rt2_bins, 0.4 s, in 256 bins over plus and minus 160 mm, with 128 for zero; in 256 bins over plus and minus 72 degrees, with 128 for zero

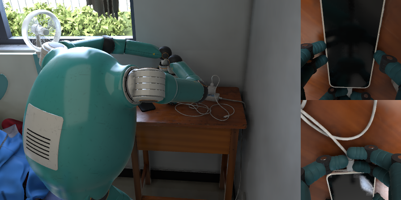R 547 -35 745, -2 1 -100, -90 43 2, 1, tips 0 -12 128, 12 3 129, -12 9 132. L 589 48 761, 0 1 -100, 89 -45 -1, 69, tips 0 43 145, 12 -43 146, -12 -43 146. Base. Camera -654 -791 1585, 69 53 -50, 58 -81 -5

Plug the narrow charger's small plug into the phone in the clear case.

0 131 127 127 127 128 143 255 128 128 128 128 128 128 128 128 128 128 128 128 128 128 128 146 128 128 128 128 128 128 128 128 128 128 128 128
